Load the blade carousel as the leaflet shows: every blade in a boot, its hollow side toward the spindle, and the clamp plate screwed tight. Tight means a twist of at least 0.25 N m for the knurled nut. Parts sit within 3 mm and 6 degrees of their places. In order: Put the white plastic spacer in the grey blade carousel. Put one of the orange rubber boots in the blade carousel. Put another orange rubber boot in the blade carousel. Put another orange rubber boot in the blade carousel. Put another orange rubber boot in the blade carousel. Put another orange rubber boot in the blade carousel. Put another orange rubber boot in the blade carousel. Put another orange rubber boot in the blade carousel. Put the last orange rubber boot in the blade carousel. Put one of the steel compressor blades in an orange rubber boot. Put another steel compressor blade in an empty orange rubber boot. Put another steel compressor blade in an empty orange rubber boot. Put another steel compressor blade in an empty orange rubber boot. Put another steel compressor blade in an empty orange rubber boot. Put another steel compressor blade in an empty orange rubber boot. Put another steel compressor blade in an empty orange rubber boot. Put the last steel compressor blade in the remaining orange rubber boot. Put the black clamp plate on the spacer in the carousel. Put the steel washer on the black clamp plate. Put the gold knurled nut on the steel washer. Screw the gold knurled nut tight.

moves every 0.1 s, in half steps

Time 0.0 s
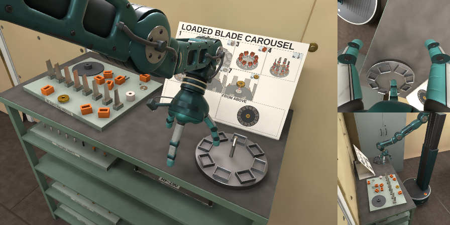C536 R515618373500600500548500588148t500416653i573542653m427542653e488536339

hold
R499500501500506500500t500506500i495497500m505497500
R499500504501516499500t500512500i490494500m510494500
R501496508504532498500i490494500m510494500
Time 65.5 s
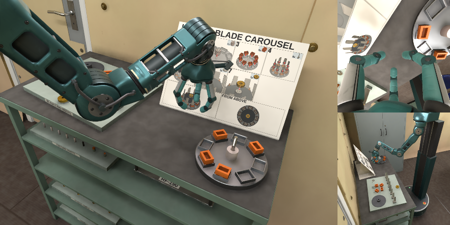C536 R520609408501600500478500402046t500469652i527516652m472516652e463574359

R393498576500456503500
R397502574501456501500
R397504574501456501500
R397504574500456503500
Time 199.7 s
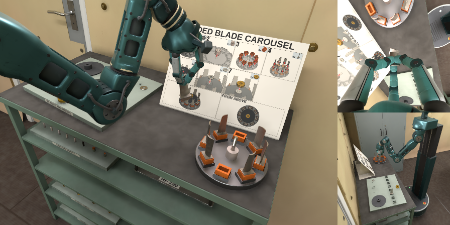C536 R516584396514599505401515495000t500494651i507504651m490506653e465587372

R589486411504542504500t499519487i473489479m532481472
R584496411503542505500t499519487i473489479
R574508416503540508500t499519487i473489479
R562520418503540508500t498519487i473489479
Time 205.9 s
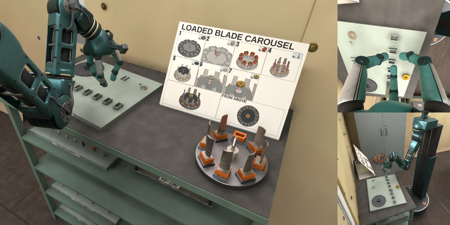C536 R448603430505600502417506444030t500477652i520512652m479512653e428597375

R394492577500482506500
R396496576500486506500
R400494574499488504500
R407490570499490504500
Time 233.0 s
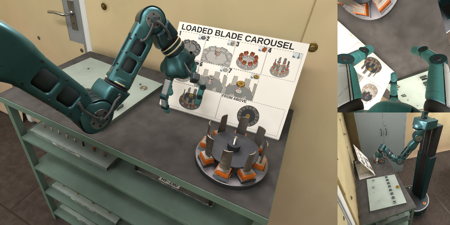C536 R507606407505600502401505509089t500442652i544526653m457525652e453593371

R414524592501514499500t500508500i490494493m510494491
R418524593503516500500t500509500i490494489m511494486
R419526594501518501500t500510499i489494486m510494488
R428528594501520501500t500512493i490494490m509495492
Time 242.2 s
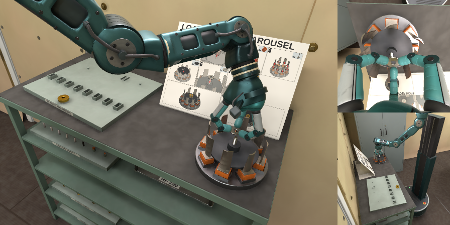C536 R547608371500600500446499584023t500478636i517510636m484509637e476546360

R505516494499504499500i496496498m504497497
Ri496496498m504496497
Ri496496498m504496497
Ri496496497m504496497
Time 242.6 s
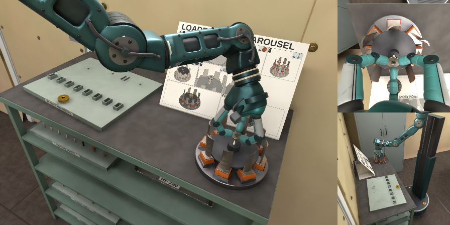C536 R547610370500600500448500585023t500478636i517510636m484509637e477546360

R499500501i496496497m504496497
R502504504i496496497m504496497
R503508508i496496497m504496497
R503508505i496496497m504496497
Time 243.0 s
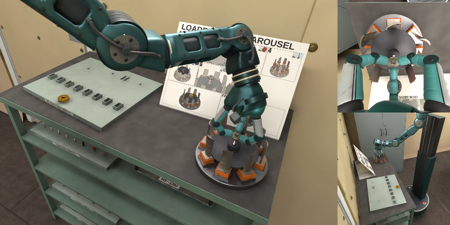C536 R548610371500600500448500585023t500478636i517510636m484509637e478545361

R502508504i496496497m504496497
R501510501i496496497m504496497
R500500500i496496497m504496497
Ri496496497m503497497
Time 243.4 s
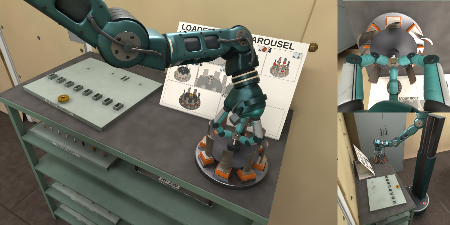C536 R548612371500600500448500585023t500478636i517510636m484509636e479544361

Ri496496497m503496497
Ri496496497m503496497
Ri496496497m503496497
Ri496496497m503496497
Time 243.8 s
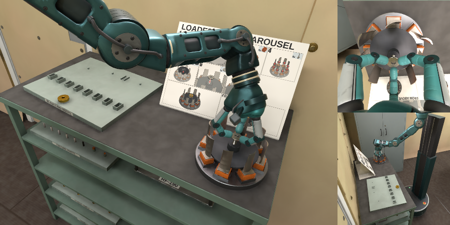C536 R548612371500600500448500585023t500478636i517510636m484509636e478544361

Ri496496497m503496497
R501492501i496496497m503496497
R501484501i496496497m503496497
R500484500i496496497m503496497
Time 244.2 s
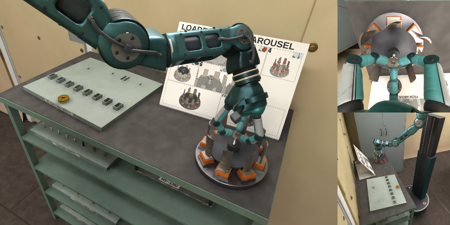C536 R548610371500600500448500585023t500478636i517510636m484509636e478544361

Ri496496497m503496497
Ri496496497m503496497
Rt500503499i496496497m503496497
Ri496496497m503496497
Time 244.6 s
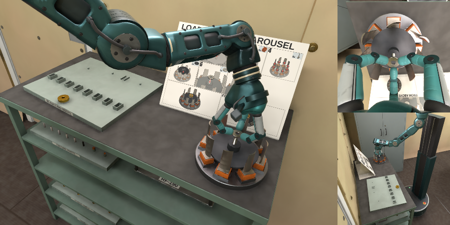C536 R548609371500600500448500585023t500478636i517510636m484509636e478545361

R500502500i496496497m503496498
R500508500i496496498m503496498
R500510500i496496498m503496498
R500510500i497496498m503496498
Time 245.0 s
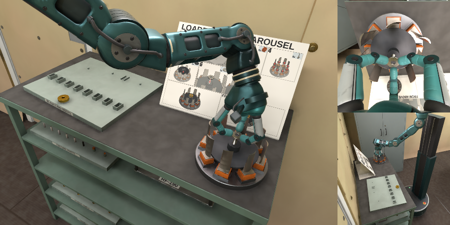C536 R548611371500600500448500585023t500478637i517510636m484509636e478544361

R500510500i497496497m503496498
R500512500i497496497m503496498
R500500500i497496497m503496497
Ri497496498m503496498
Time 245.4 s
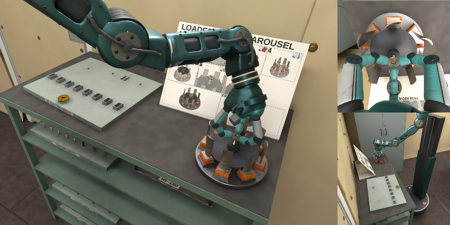C536 R548612371500600500448500585023t500478637i517510636m484509636e479544361

Ri497496498m503496497
Ri497496498m503496497
Ri497496498m503496497
Ri497496498m503496498
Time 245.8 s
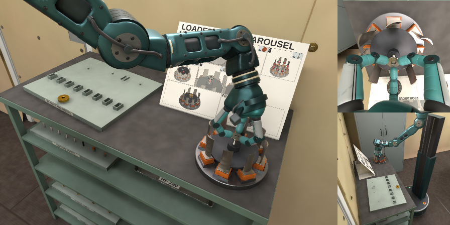C536 R548612371500600500448500585023t500478637i517510636m484509636e478544361

Ri497496498m503496498
R501492501i497496498m503496498
R501482501i497496498m503496498
R500482500i497496498m503496497
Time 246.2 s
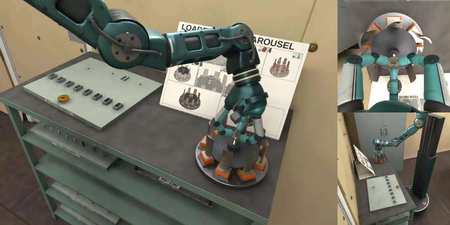C536 R548610371500600500448500585023t500478637i517510636m484509636e478544361

Ri497496498m503496497
Ri497496498m503496497
Ri497496498m502496498
Rt500504498i497496498m502496498
R500502500i497496498m502496498
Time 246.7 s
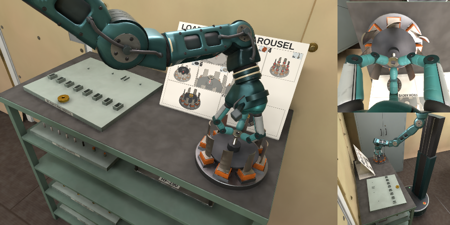C536 R548609371500600500448500585023t500478637i517510636m484509636e478545361

R500508500t500503498i497496498m502496498
R499510501i497496498m502496498
R499510501i497496498m502496498
R500510500i497496498m502496498
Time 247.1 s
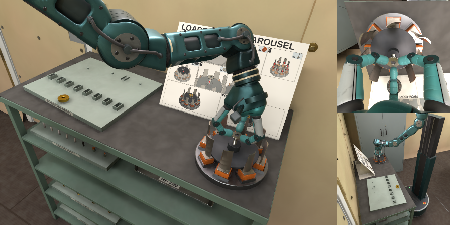C536 R548611371500600500448500585023t500478637i517510636m484509636e478544361

R500512500i497496498m502496498
R500512500i497496498m502496498
R500498500i497496498m502496498
Ri497496498m502496498
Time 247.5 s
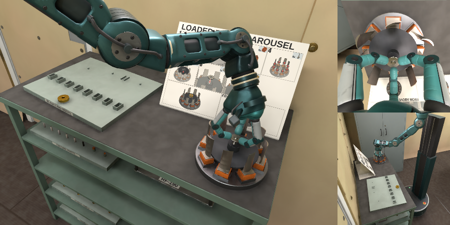C536 R548612371500600500448500585023t500478636i517510636m484509636e478544361

Rt500504498i497496498m502496498
R500500500i497496498m502496498
Ri497496498m502496498
Rt500503499i497496498m502496498
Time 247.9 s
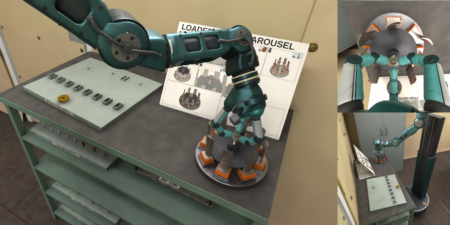C536 R548612371500600500448500585023t500478636i517510637m484509636e478544361

R500498500i497496498m502496498
R499488501t500503498i497496497m502496498
R496480502501500501500t500504498i497496498m502496498
Ri497496498m502496498
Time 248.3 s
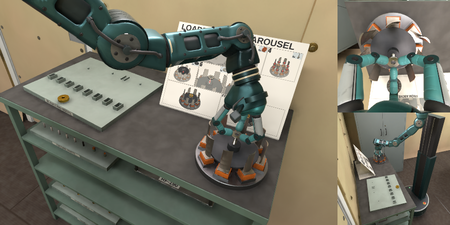C536 R548609372500600500448500585023t500478637i517510637m484509636e478545361

R499496499t500503498i497496497m502496498
Ri497496497m502496498
Ri497496497m502496498
R500502500i497496498m502496498
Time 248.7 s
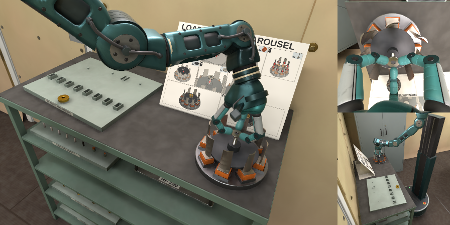C536 R547609371499600501448499585023t500478637i517510636m484509636e478545360

R500506500i497496498m502496498
R501510499499500499500i497496498m502496498
R501512499i497496497m502496498
R500512500i497496497m502496498
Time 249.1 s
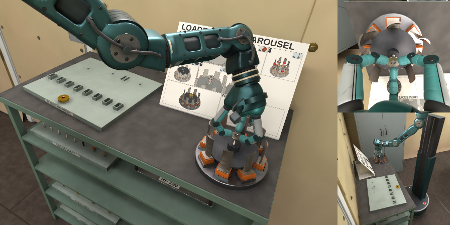C536 R548611371500600500448500585023t500478637i517510637m484509636e478545361

R500510500i497496497m502496498
R500510500i497496498m502496498
R500510500i497496498m502496498
R500512500i497496498m502496498
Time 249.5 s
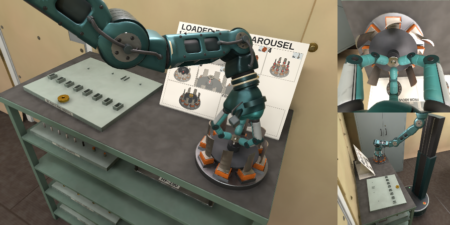C536 R548613371500600500448500585023t500478637i517510636m484509636e478544361

R500512500i497496497m502496498
R500510500i497496497m502496498
R500510500i497496497m502496498
R500512500i497496497m502496498
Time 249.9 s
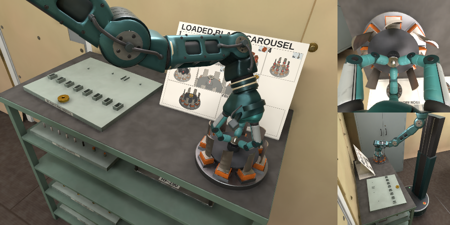C536 R548616371500600500448500585023t500478637i517510636m484509636e479544361

R500512500i497496497m502496498
Ri497496498m502496498
R500500500i497496498m502496498
Ri497496498m502496499
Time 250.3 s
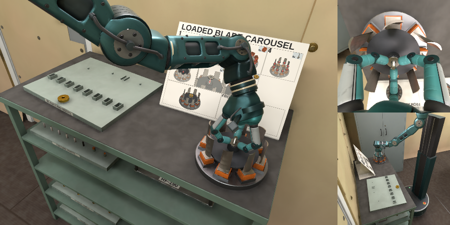C536 R548617371500600500448500585023t500478636i517510636m484509636e480543361

Ri497496498m502496499
Rt500504498i497496498m502496499
Ri497496498m502496498
Ri497496498m502496498
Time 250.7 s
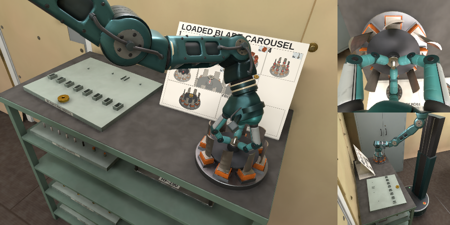C536 R548617371500600500448500585023t500478636i517510636m484509636e480543361

R500500500t500503498i497496498m502497498
Rt500501499i499499499m501499499
R500498500t500499500i501500500m499500500
Ri501501500
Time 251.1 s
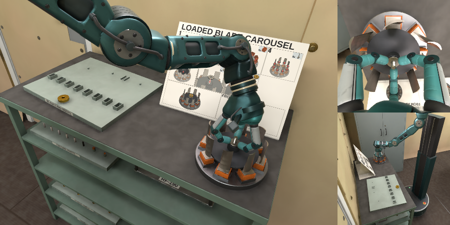C536 R548617371500600500448500585024t500478636i517510636m484509636e479543361

R500496500t500498500i502501500m498501500
R500496500t500498500i503502500m496503500
R500494500
R500482497
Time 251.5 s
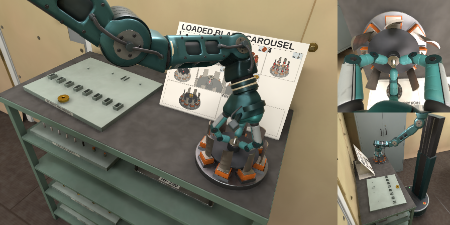C536 R548615371500600500448500585030t500476636i520511636m480511636e479543361

R500466497
R501448499
R501434501
R500436500
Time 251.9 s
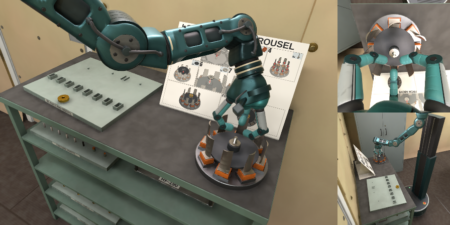C536 R548603371500600500448500585031t500476636i520512636m479512636e478545360

R499450501
R499470501
R500488503
hold
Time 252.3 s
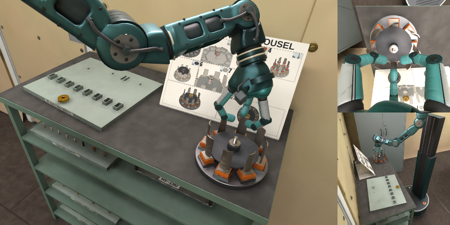C536 R548598371500600500448500585031t500476636i520512636m479512636e478545360

hold
hold
Rt500496505i504503505m496502505
Rt500482513i518511514m482511514
Rt500458518i538522518m463522518
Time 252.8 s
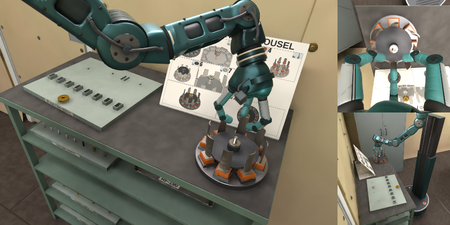C536 R548598371500600500448500585052t500466645i530517646m470517646e478545361

Rt500452512i546527511m454527511
Rt500462504i534519503m467519503
Rt500476498i520512498m480512498
Rt500489498m492505498
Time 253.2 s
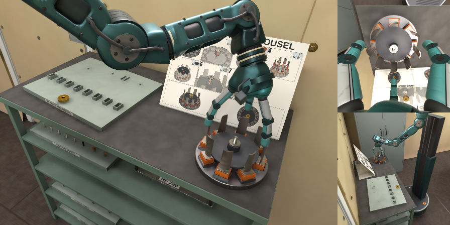C536 R548598371500600500448500585147t500419654i571541653m429541653e478545361

Ri504502499
Rt500502499i499500499m501500499
R488496505500498500500t500511500i494496500m506497500
R471492515500496500500t500514500i490494500m510494500
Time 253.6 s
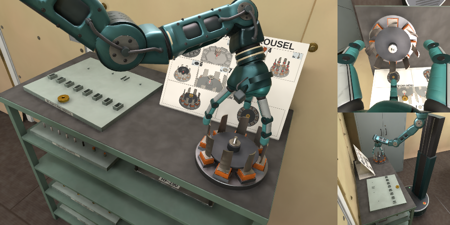C536 R546598372500600500447500585141t500423653i569540653m431540653e477545361

R453494523499492499500i490494500m510494500
R438494528499488499500t500506500i491495500m509495500
R427498531500484500500t500504500i491495500m509495500
R420502536500484500500t500504500i491495500m510494500
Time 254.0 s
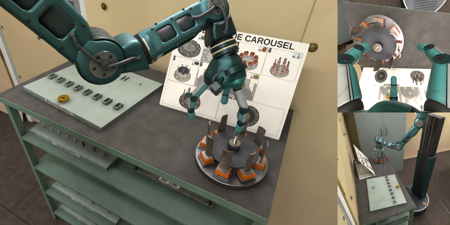C536 R533597378501600500439501579116t500433653i557533653m443533653e467553361

R409508542499482501500t500505500i491495500m510494500
R399510547500478503500t500506500i491495500m510494500
R391510548500476503500t500507500i490494500m510494500
R387512550501476501500t500508500i490494500m510494500
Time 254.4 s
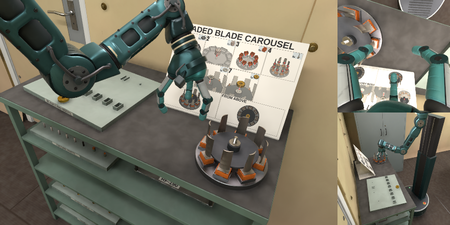C536 R510599388501600499427501568094t500440653i546527653m455526653e451561360

R386514551501476501500t500508500i490494500m510494500
R386514551500474503500t500508500i490494500m510494500
R387516552500472503500t500508500i490494500m511494500
R389520556501472501500t500509500i490494500m509495500
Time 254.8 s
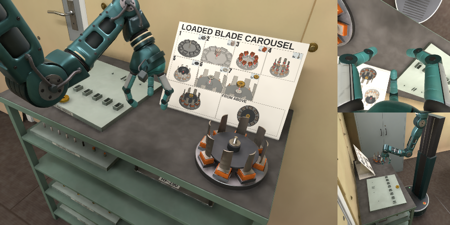C536 R485602399501600500415501552069t500450653i535520653m467519653e437566357

R384522555501472501500t500512500i495497500m505497500
R379522553500474503500t500512500i495497500m503498500
R376526553500474503500t500512500
R376528553501472501500t500503499i494496498m506497498
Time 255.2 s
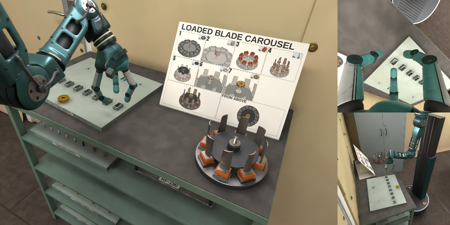C536 R459607411501600500406501534052t500464653i529517653m471517653e428567355

R383524551501474501500t500502500i499500500m501500500
R390520549500476503500t500502500
R395522549500476503500
R401524549500478503500
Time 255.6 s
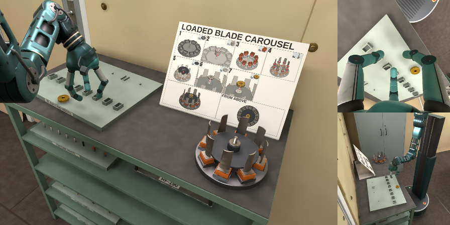C536 R436612421501600499401501516050t500466653i528516653m472516653e422567358

R406522545501480501500
R413520541501482501500
R421516535500484503500
R431512530500486503500
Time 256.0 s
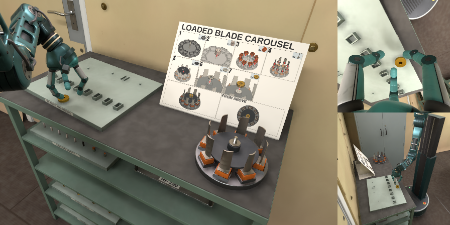C536 R417616429501600499400501503050t500466653i528516653m472516653e416564365

R443510525501488501500
R457510521501492501500
R475508513501496501500
hold
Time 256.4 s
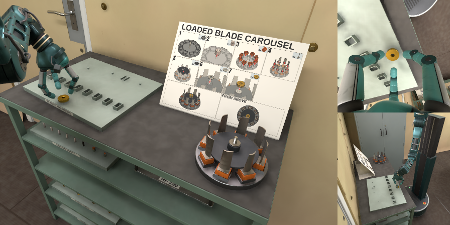C536 R410618432501600500400501498050t500466653i529516653m472516653e412562369

R499500501
hold
hold
R501506501
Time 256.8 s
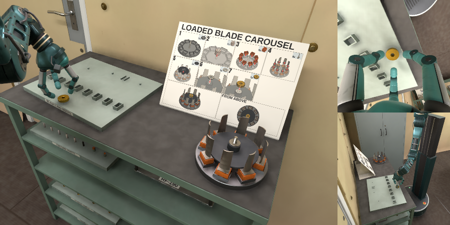C536 R410618432500600500400500498050t500466653i529516653m472516653e412562369

R503516503499498501500
R504524504
R504528504
R501526501
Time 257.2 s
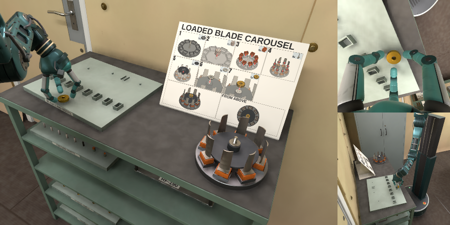C536 R410623433500600500400500497050t500466653i529516653m472516653e413562370

R500520500
hold
R500502500
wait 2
Rt500505500i495497500m504497500
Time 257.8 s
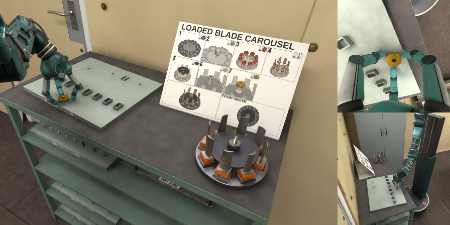C536 R410625433500600500400500497050t500466653i529516653m472516653e413562370

Rt500506500m505497500
Rt500506500i495497500
Rt500506500i495497500m505497500
Rt500506500i495497500m505497500
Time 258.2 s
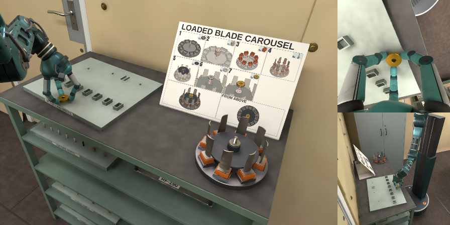C536 R410625433500600500400500497038t500472653i524514653m476514653e413562370

Rt500506500i495497500m505497500
Rt500501499i499499499m505497499
Rt500506498i492496497m507496497
R500502500t500512495i485491493m514492493
Rt500515494i481489491m517490491
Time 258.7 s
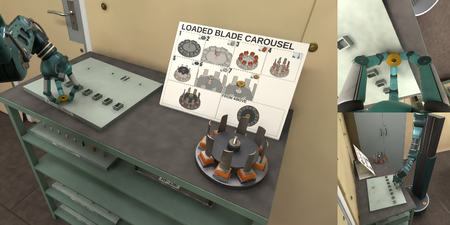C536 R410625433500600500400500497031t500476653i521512653m480512653e413562370

R500498500t500512495i485491493m513492494
R500494500m513493494
R500486500i485491492m513492493
R500480500t500512495i484491492m514492493
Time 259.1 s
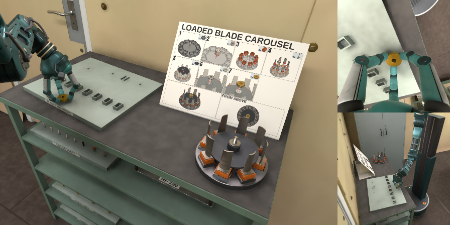C536 R410624433500600500400500497031t500476653i521512653m480512652e413562370

R505476497i484490492
R523472489t500513494i483490491m515491492
R543468482t500515493i481489490m517490491
R558464474t500516493i480488489m518490490
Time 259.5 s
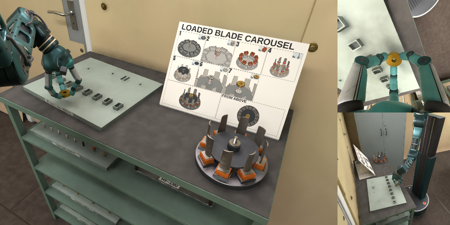C536 R415618431499600500400499497030t500477652i521512653m480511652e415563367

R572464467i480488489
R584464462499502499500i480488489
R592464459i480488489
R602464457
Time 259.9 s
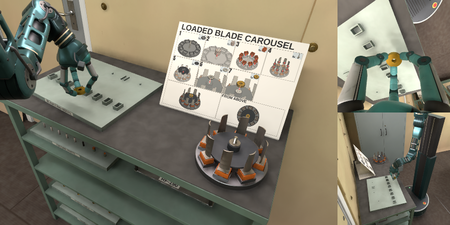C536 R432610423499600500400499498030t500477652i521512653m480511652e421566359

R609466455
R613468453501502499500
R617470452
R619472447
